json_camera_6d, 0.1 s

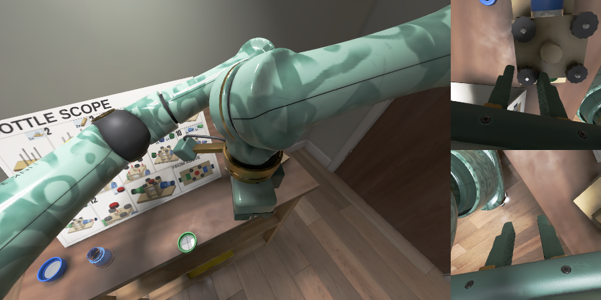R 31 97 310, 0 67 74, -6 -74 67, 31. L 66 -31 493, 0 67 74, 36 69 -62, 31. Base. Head 3 48. Camera 1221, 0 -67 -74
{"right": {"position": [0.031, 0.097, 0.310], "rotation": [-0.998, 0.041, -0.042, -0.059, -0.743, 0.667], "gripper": 0.031}, "left": {"position": [0.066, -0.031, 0.493], "rotation": [0.933, -0.268, 0.241, 0.360, 0.694, -0.623], "gripper": 0.031}, "base": [0.000, 0.000, 0.000], "head": [0.052, 0.833]}

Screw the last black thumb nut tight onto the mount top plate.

{"right": {"position": [0.031, 0.098, 0.310], "rotation": [-0.998, 0.041, -0.042, -0.059, -0.743, 0.667], "gripper": 0.031}, "left": {"position": [0.066, -0.033, 0.492], "rotation": [0.681, -0.543, 0.492, 0.733, 0.507, -0.454], "gripper": 0.031}, "base": [0.000, 0.000, 0.000], "head": [0.052, 0.833]}
